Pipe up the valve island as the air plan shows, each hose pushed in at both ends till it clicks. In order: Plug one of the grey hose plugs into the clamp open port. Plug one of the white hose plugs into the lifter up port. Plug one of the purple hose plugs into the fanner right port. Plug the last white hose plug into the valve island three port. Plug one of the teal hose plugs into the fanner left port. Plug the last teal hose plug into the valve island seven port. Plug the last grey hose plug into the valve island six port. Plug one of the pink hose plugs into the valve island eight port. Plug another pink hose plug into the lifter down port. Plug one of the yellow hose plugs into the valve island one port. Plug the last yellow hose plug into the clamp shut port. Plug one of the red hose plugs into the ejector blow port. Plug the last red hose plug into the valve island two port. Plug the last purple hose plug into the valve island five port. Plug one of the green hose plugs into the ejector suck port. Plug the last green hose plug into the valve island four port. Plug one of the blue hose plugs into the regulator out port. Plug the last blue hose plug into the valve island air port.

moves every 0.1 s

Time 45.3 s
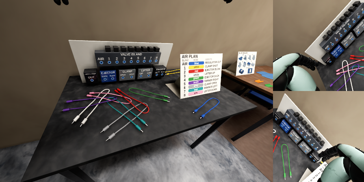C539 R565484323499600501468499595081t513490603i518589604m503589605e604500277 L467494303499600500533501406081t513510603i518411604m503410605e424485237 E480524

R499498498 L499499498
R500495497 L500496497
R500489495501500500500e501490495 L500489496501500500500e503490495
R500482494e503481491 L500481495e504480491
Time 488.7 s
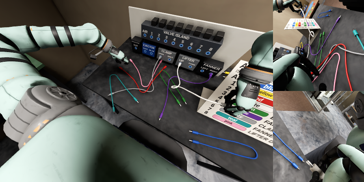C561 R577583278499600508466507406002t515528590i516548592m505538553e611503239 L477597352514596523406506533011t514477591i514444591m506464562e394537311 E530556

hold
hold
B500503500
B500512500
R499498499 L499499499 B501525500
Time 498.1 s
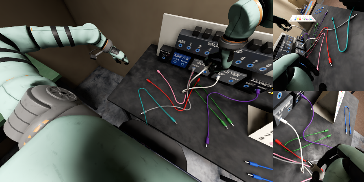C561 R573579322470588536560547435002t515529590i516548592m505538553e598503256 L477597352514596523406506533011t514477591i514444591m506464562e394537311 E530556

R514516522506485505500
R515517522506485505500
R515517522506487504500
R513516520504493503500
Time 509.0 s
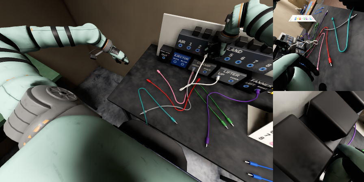C561 R592592355456582535569556455002t514529590i515548592m505538553e585534276 L477597352514596523406506533011t514477591i514444591m506464562e394537311 E530556

R502498500
hold
R502498501
hold
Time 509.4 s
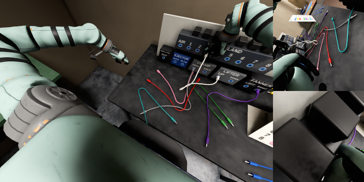C561 R593592356456582535569556455002t514529590i515548592m505538553e583536278 L477597352514596523406506533011t514477591i514444591m506464562e394537311 E530556

R502499502
hold
R502499502e487512505
Re488511505
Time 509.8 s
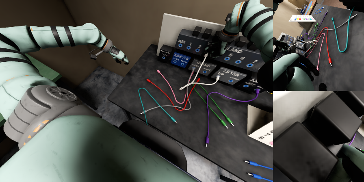C561 R593591357456582535569557455001t513529590i515548592m505538553e578540280 L477597352514596523406506533011t514477591i514444591m506464562e394537312 E530556

hold
hold
R501499499500499500500
hold
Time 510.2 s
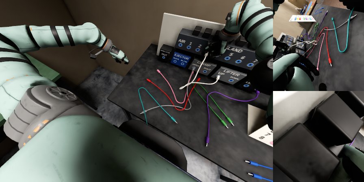C561 R593591358456582536569557455001t514529590i515548592m505538553e577541280 L477597352514596523406506533011t514477591i514444591m506464562e394537312 E530556

hold
R500499498
R500499497
R499499496
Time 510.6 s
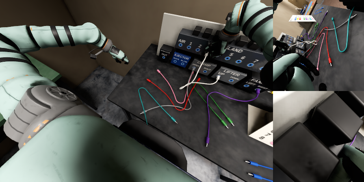C561 R593591358456582536569557455001t514529590i515548592m505538553e580538279 L477597352514596523406506533011t514477591i514444591m506464562e394537312 E530556

R499498495
hold
R498498496
hold
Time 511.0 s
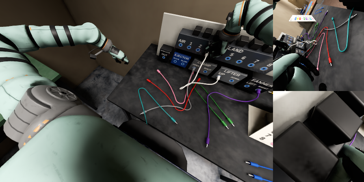C561 R593591356456582535569556455002t515529590i515548592m505538553e582534277 L477597352514596523406506533011t514477591i514444591m506464562e393536310 E530556

R499499496t503515494i505483486
hold
hold
R498499495
Re503503499
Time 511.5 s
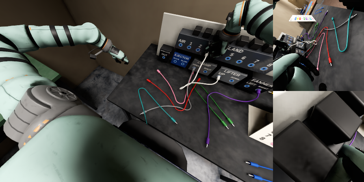C561 R592591356456582535570556456002t516528590i515548592m505538553e583533276 L476597352514596523406506533011t514477591i514444591m506464562e393536310 E530556

R498499495
R498499494
hold
hold
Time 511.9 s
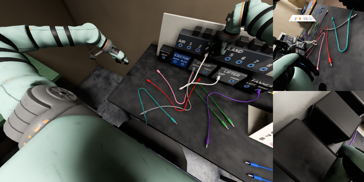C561 R592591355456582535570556455002t516528590i515548592m505538553e585533275 L476597351514596523406506533011t514477591i514444591m506464562e393536310 E530556

hold
hold
hold
R499498496
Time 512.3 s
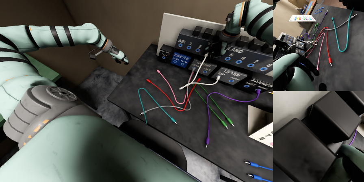C561 R592591355455582535569556455002t517528591i515548591m505538553e585533275 L476597351514596523406506533011t514477591i514444591m506464562e393536310 E530556

Rt500516492i504484487
hold
hold
R500498496
hold
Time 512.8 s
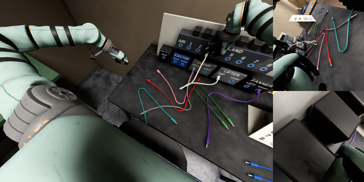C561 R592591355455582535569556455002t516528591i515548591m505538553e585533276 L477597352514596523406506533011t514477591i514444591m506464562e393536310 E530556

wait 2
Rt500512495i503488492
Rt500504499i501496498
Rt500499500i500501500
Rt500498500i500501500
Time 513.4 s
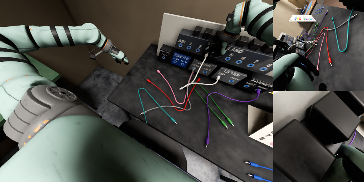C561 R593591355455582535569557455004t516527591i515548592m505538553e585533276 L477597352514596523406506533011t514477591i514444591m506464562e393536310 E530556

Rt500498500i500502500
Rt500498500i500502500
Rt499494500i499508499m500499502
R500499498t499495500m500499505
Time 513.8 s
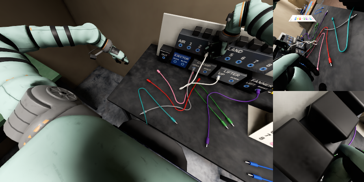C561 R593591355455582535569557455009t516523591i515552592m505538553e585533276 L477597352514596523406506533011t514477591i514444591m506464562e394536311 E530556

Rt498498500i499505500
Rt499501499m500500505
Rm500500505
hold
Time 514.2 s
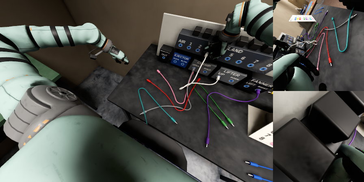C561 R593591356455582535569556455012t515522590i514557592m505537560e584534276 L477597352514596523406506533011t514477591i514444591m506464562e394536311 E530556

hold
Rm500500501
hold
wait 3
R500498496
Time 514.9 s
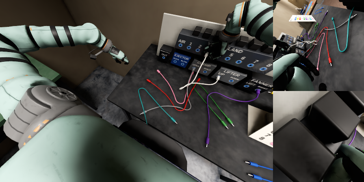C561 R593591356455582535569556455012t515522590i514557592m505537562e584534276 L477597352514596523406506533011t514477591i514444591m506464562e394536311 E530556

hold
R499499496
hold
hold
R501498497
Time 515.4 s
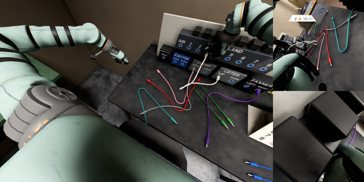C561 R592591355455582535569556455012t515522590i514557592m505537562e585533276 L477597352514596523406506533011t514477591i514444591m506464562e394536311 E530556

R501495494
R501492489
R501488485
R500484483
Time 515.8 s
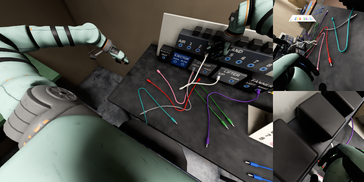C561 R593589352456582535569556455012t515522590i514557592m505537562e591527272 L477597352514596523406506533011t514477591i514444591m506464562e394536310 E530556

R498483482
R497484483
R496486485
R496488486
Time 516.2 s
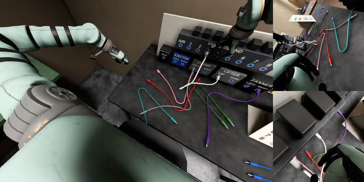C561 R591582345456582536569557455012t515522590i514557592m505537562e596519266 L477597352514596523406506533011t514477591i514444591m506464562e393536311 E530556

R497491489
R497493491
hold
R500498497
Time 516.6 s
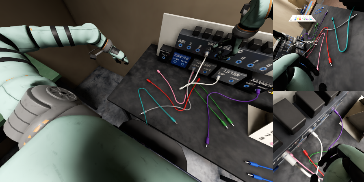C561 R590579342456582535569557455012t515522590i514557592m505537562e598515263 L477597352514596523406506533011t514477591i514444591m506464562e393536311 E530556

hold
hold
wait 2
R501498499
hold
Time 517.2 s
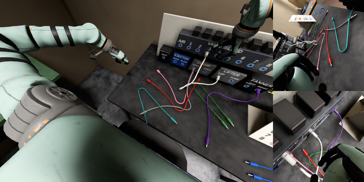C561 R590579342455582535569556455012t515522590i514557592m505537562e598516263 L477597352514596523406506533011t514477591i514444591m506464562e393536311 E530556

R500499499
hold
hold
hold
R502492488497501498500 L504498494500504500500t500503500i500497500
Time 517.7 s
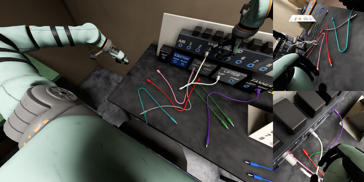C561 R590580342455582535569556455012t515522590i514557592m505537562e598516263 L477597352514596523406506533011t514477591i514444591m506464562e394536311 E530556

R504485478494502496500 L509498489501509499500
R504480469491503495500 L513498485501513499500
R505476461488503494500 L515499481501515499500
R507477458487504493500 L516500480501516498500
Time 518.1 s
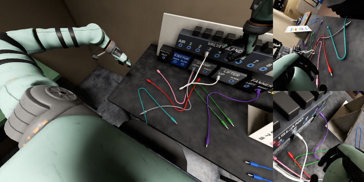C561 R592572330463589526571545446012t515522590i514557592m505537562e599506257 L482597346520596521414507550015t514480591i514441592m506464562e395541313 E530556

R508479457486504493500 L517500479501517498500
R509482455486504493500 L517500479501517499500
R510486454486504493500 L517500480501516499500
R512491454486505494500 L517500481501517498500
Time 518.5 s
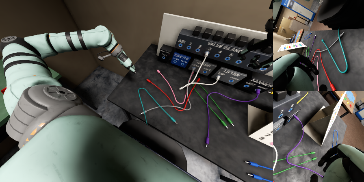C561 R597565310475596510571525434012t515522590i514557592m505537562e599496249 L490598337527595516430508571015t514480591i514441592m506464562e399549318 E530556

R513495453487505496500 L518500481501517498500
R515498453488506498500 L518501480501516499500
R517500453490507500500e516499477 L518502479501517499500
R517501453491507502500e522505473 L518502478501517498500
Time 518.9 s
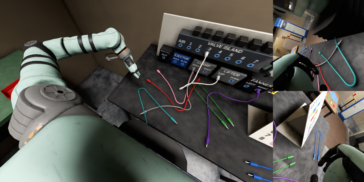C561 R603564290478598496565512425012t515522590i514557592m505537562e603493238 L498599329533594510451508587015t514480591i514441592m506464562e407556324 E530556

R518502453491507502500e520506473 L518501478501516498500
R519503454491507502500e519507473 L518501480501516498500
R519504455492507502500e517509473 L517502480501517499500
R517505460492506501500e512507477 L517502480501517499500
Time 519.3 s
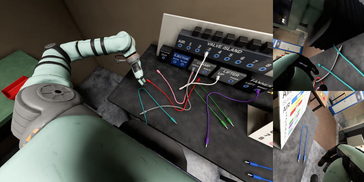C561 R611566270474596488556505418012t515522590i514557592m505537562e612496225 L506601320537593502475507597015t514480591i514441592m506464562e416562329 E530556

R515506466493505501500e510508481 L517502480501517498500
R511504474495504501500e510508485 L517502481501516498500
R507504480496503501500 L518504480501516499500
R504502489 L518504480501517499500
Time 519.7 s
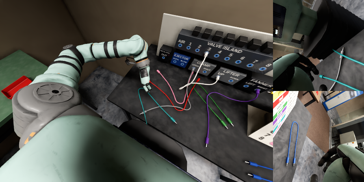C561 R616568258472594482551499414012t515522590i514557592m505537562e616499217 L514603312538592494501506600015t514480591i514441592m506464562e429567333 E530556

R501500496 L517505480501517499500
L517507480501516499500
L518509479501516499500
L518509479501516500500
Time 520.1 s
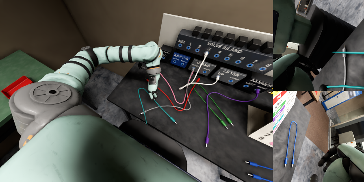C561 R617569257472594482551498414012t515522590i514557592m505537562e616499217 L521606304537592486524505597015t514480591i514441592m506464562e444571335 E530556

L518510479501516500500
L518512479501517499500
L518513479502517499500
L518513479502516499500
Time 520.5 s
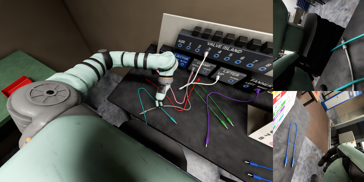C561 R617569257472594481551498414012t515522590i514557592m505537562e616499217 L530612294532592478549504587015t514480591i514441592m506464562e461575334 E530556

L518514480501516499500
L518515480501516499500
L518515480501516499500
L516513481501515499500
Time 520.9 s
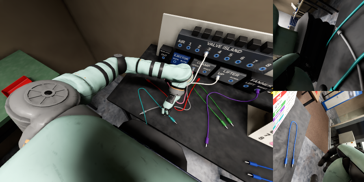C561 R617569257472594481551498414012t515522590i514557592m505537562e616499217 L539620284525592471572502570015t514480591i514441592m506464562e478577328 E530556

L513512483501513499500
L509509487501510499500
L506505491501507499500
L503502495
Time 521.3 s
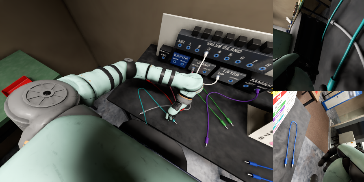C561 R617569257472594482551498414012t515522590i514557592m505537562e616499217 L544625278521592468582501557015t514480591i514441592m506464562e487579323 E530556

hold
hold
hold
hold
hold
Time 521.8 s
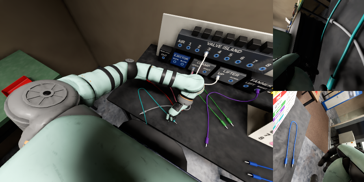C561 R617569257472594482551498414012t515522590i514557592m505537562e616499217 L545625278521592468582501557015t514480591i514441592m506464562e488579323 E530556

R497498500 L498499500
L498499501
hold
hold
hold
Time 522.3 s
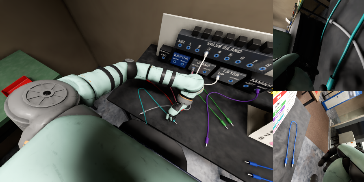C561 R616569257472594481551498414012t515522590i514557592m505537562e616499217 L545625278521592468582501557015t514480591i514441592m506464562e488579323 E530556

L499501499
L499505498500499500500
L499508498500497500500
L499510499500497500500
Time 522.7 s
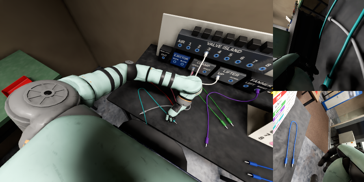C561 R616569257472594482551498414012t515522590i514557592m505537562e616499217 L545628278522592469581501559015t514480591i514441592m506464562e487581322 E530556

L499511499500497499500
L500511498500497499500
L500508498500498500500
L499504499500498500500
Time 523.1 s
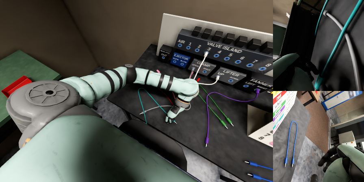C561 R616569257472594482551498414012t515522590i514557592m505537562e616499217 L545633277523592469578501562015t514480591i514441592m506464562e486584320 E530556

L499501500
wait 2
Lt500497500i500503500
Lt500495500i500505500
Li500505500
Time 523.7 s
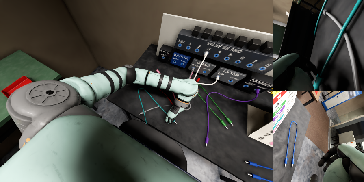C561 R616569257472594482551498414012t515522590i514557592m505537562e616499217 L545633277523592469578501563012t514478591i514444592m506464562e486585320 E530556

Li500505500
Lt500498500i500505500
Li500505500
Lt500498500i501505500
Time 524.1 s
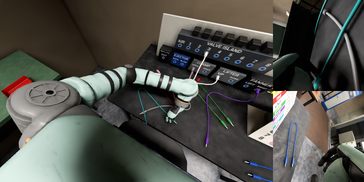C561 R616569257472594482551498414012t515522590i514557592m505537562e616499217 L545633277523592469578501563005t514474591i515449592m506464562e486585320 E530556

Lt500497500i500501500
Lt501496497i501505497m500500499
Lt501490494i502511493m500500497
Lt502485492i503515490
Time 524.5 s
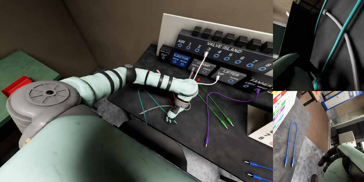C561 R616569257472594482551498414012t515522590i514557592m505537562e616499217 L545633277523592470578501563003t515473590i515451591m506463561e486585320 E530556

Lt502486493m500500497
Lt502485493i503515491m500500497
Lt502485492
Lm500500497
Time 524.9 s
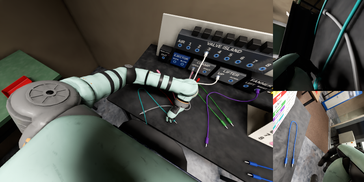C561 R616569257472594482551498414012t515522590i514557592m505537562e616499217 L545633277523592469578501563002t515472590i516452591m506463558e486585320 E530556

Li503515490
hold
Lm500500498
hold
hold
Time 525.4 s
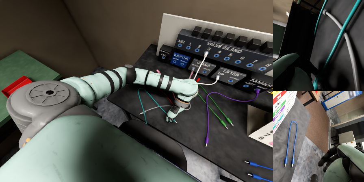C561 R616569257472594482551498414012t515522590i514557592m505537562e616499217 L545633277523592469578501563002t515472590i515452591m506463554e486585320 E530556

L499497499m500499499
hold
L498495500
L498493500
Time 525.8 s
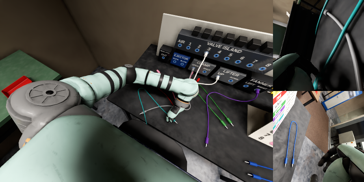C561 R616569257472594482551498414012t515522590i514557592m505537562e616499217 L545633277523592469578501563002t515472590i515452591m506462553e486584320 E530556

L498487501501500499500
L498480502502499499500
L499471502502498499500
L499464503501498498500
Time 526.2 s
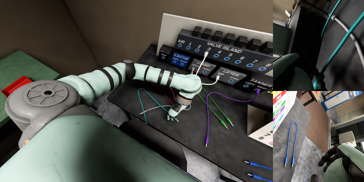C561 R616569257472594481551498414012t515522590i514557592m505537562e616499217 L545624278525593472577498564002t515472589i515452591m506462553e485579324 E530556

L498462503501497498500
L498462503502496498500
L498462503502496498500
L498462503501496498500
